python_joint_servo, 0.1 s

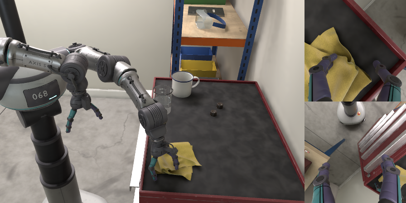R joints 141 -8 48 76 -24 -73 -39, 324 32 1090, 0 0 -100, 0 100 0, 83, tips 0 -50 96, 8 49 97, -8 49 97. L joints 108 3 18 38 -21 -51 95, 534 156 974, 36 -3 -93, -8 -100 0, 64, tips 0 36 96, 8 -35 97, -8 -43 96. Torso joints 350. Camera 891 -208 1573, -62 54 -57, 65 76 1
right.servo_j([2.469, -0.140, 0.839, 1.324, -0.422, -1.273, -0.672])
right.gripper.move(0.083)
right.move_thumb(0.000, -0.050, 0.096)
right.move_index(0.008, 0.049, 0.097)
right.move_middle(-0.008, 0.049, 0.097)
left.servo_j([1.876, 0.046, 0.313, 0.655, -0.367, -0.888, 1.666])
left.gripper.move(0.064)
left.move_thumb(0.000, 0.036, 0.096)
left.move_index(0.008, -0.035, 0.097)
left.move_middle(-0.008, -0.043, 0.096)
torso.move(0.350)

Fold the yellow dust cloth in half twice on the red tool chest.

right.servo_j([2.468, -0.140, 0.839, 1.322, -0.422, -1.273, -0.672])
left.servo_j([1.875, 0.048, 0.315, 0.653, -0.366, -0.888, 1.663])
left.move_index(0.008, -0.036, 0.097)
left.move_middle(-0.008, -0.042, 0.096)
